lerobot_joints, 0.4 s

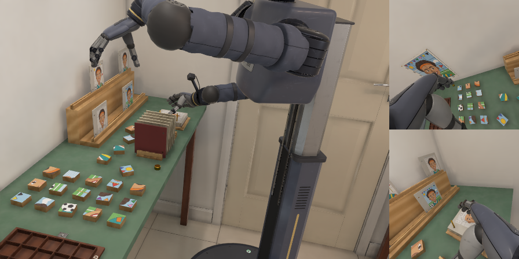R joints -47 12 9 127 -43 -49 140, 306 -420 883, 79 -6 -62, -8 -100 0, 96, tips 15 -29 113, 21 122 114, 4 122 115, -13 123 111, -29 119 91. L joints 99 16 -85 106 64 -94 88, 508 -30 1182, 0 0 -100, -100 0 0, 96, tips 15 12 123, 21 -106 124, 4 -106 125, -13 -107 122, -28 -104 102. Torso joints 794. Base. Camera 466 1025 1470, -17 -89 -42, -98 15 8
{"right_j1.pos": -46.7, "right_j2.pos": 12.0, "right_j3.pos": 9.4, "right_j4.pos": 126.7, "right_j5.pos": -43.4, "right_j6.pos": -49.2, "right_j7.pos": 140.3, "right_grip.pos": 100, "right_thumb_x.pos": 15.1, "right_thumb_y.pos": -28.9, "right_thumb_z.pos": 113.4, "right_index_x.pos": 21.3, "right_index_y.pos": 121.7, "right_index_z.pos": 113.7, "right_middle_x.pos": 4.3, "right_middle_y.pos": 122.1, "right_middle_z.pos": 114.9, "right_ring_x.pos": -12.9, "right_ring_y.pos": 123.2, "right_ring_z.pos": 111.3, "right_little_x.pos": -28.6, "right_little_y.pos": 118.6, "right_little_z.pos": 90.8, "left_j1.pos": 99.4, "left_j2.pos": 15.6, "left_j3.pos": -85.2, "left_j4.pos": 105.7, "left_j5.pos": 63.6, "left_j6.pos": -94.2, "left_j7.pos": 88.0, "left_grip.pos": 100, "left_thumb_x.pos": 15.0, "left_thumb_y.pos": 12.0, "left_thumb_z.pos": 123.1, "left_index_x.pos": 21.1, "left_index_y.pos": -105.6, "left_index_z.pos": 124.2, "left_middle_x.pos": 4.0, "left_middle_y.pos": -106.2, "left_middle_z.pos": 125.3, "left_ring_x.pos": -12.6, "left_ring_y.pos": -106.9, "left_ring_z.pos": 121.5, "left_little_x.pos": -28.2, "left_little_y.pos": -104.4, "left_little_z.pos": 102.2, "t1.pos": 794.4, "forward.pos": 0.0, "left.pos": 0.0, "turn_left.pos": 0.0}

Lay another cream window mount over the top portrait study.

{"right_j1.pos": -52.8, "right_j2.pos": 16.4, "right_j3.pos": 12.3, "right_j4.pos": 124.8, "right_j5.pos": -43.2, "right_j6.pos": -29.0, "right_j7.pos": 145.4, "right_grip.pos": 100, "right_thumb_x.pos": 15.2, "right_thumb_y.pos": -28.9, "right_thumb_z.pos": 113.4, "right_index_x.pos": 21.2, "right_index_y.pos": 121.7, "right_index_z.pos": 113.7, "right_middle_x.pos": 4.3, "right_middle_y.pos": 122.1, "right_middle_z.pos": 114.8, "right_ring_x.pos": -12.9, "right_ring_y.pos": 123.2, "right_ring_z.pos": 111.3, "right_little_x.pos": -28.4, "right_little_y.pos": 118.7, "right_little_z.pos": 90.6, "left_j1.pos": 99.4, "left_j2.pos": 15.6, "left_j3.pos": -85.2, "left_j4.pos": 105.7, "left_j5.pos": 63.6, "left_j6.pos": -94.2, "left_j7.pos": 87.9, "left_grip.pos": 100, "left_thumb_x.pos": 15.0, "left_thumb_y.pos": 12.0, "left_thumb_z.pos": 123.1, "left_index_x.pos": 21.1, "left_index_y.pos": -105.6, "left_index_z.pos": 124.2, "left_middle_x.pos": 4.0, "left_middle_y.pos": -106.2, "left_middle_z.pos": 125.3, "left_ring_x.pos": -12.6, "left_ring_y.pos": -106.9, "left_ring_z.pos": 121.5, "left_little_x.pos": -28.2, "left_little_y.pos": -104.3, "left_little_z.pos": 102.2, "t1.pos": 794.3, "forward.pos": 0.0, "left.pos": 0.0, "turn_left.pos": 0.0}
